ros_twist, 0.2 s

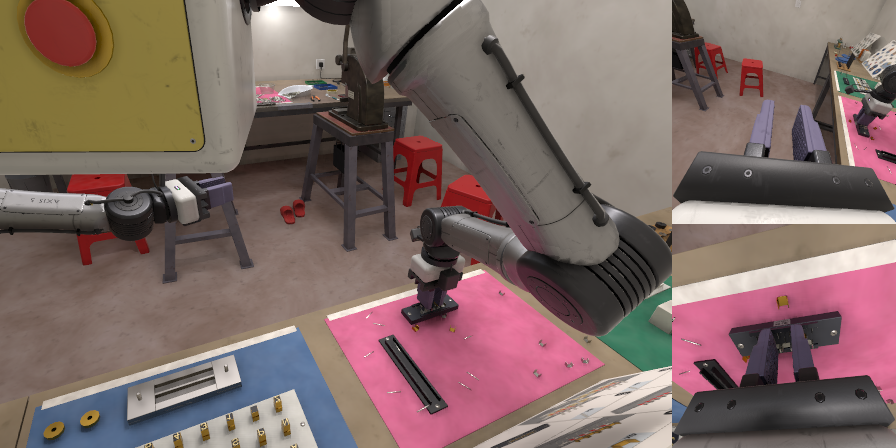R 232 -463 33, 0 0 -100, 32 -95 0, 18. L 371 -43 221, 56 -83 0, -83 -56 0, 24. Base. Camera -339 -189 554, 86 -11 -51, -10 -99 3

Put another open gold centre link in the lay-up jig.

right_twist: {linear: {x: 0.003, y: 0.001, z: 0.038}, angular: {x: 0.00, y: 0.00, z: 0.00}}
right_gripper: {position: 0.018}
left_twist: {linear: {x: 0.000, y: 0.000, z: 0.000}, angular: {x: 0.00, y: 0.00, z: 0.00}}
left_gripper: {position: 0.024}
cmd_vel: {linear: {x: 0.000, y: 0.000}, angular: {z: 0.00}}
